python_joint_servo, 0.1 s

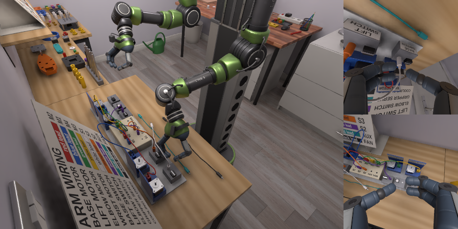R joints 8 -16 120 49 -92 55, 461 -155 1031, 58 16 -80, 34 -94 6, 18, tips 0 -18 129, 12 17 131, -12 17 131. L joints -14 -5 84 -56 -91 -32, 475 283 880, 47 35 -81, -45 89 12, 18, tips 0 18 130, 12 -16 130, -12 -17 131. Torso joints 795. Base. Camera 722 606 1502, -43 -57 -70, -81 59 2
right.servo_j([0.132, -0.277, 2.097, 0.848, -1.599, 0.960])
right.gripper.move(0.018)
right.move_thumb(0.000, -0.018, 0.129)
right.move_index(0.012, 0.017, 0.131)
right.move_middle(-0.012, 0.017, 0.131)
left.servo_j([-0.239, -0.093, 1.458, -0.978, -1.586, -0.564])
left.gripper.move(0.018)
left.move_thumb(0.000, 0.018, 0.130)
left.move_index(0.012, -0.016, 0.130)
left.move_middle(-0.012, -0.017, 0.131)
torso.move(0.795)
base.move(0.000, 0.000, 0.000)

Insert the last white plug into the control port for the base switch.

right.servo_j([0.132, -0.277, 2.097, 0.847, -1.599, 0.961])
right.move_index(0.012, 0.017, 0.130)
right.move_middle(-0.012, 0.018, 0.130)
left.servo_j([-0.223, -0.187, 1.663, -0.832, -1.660, -0.579])
left.move_middle(-0.012, -0.018, 0.131)
base.move(0.000, 0.000, -0.001)
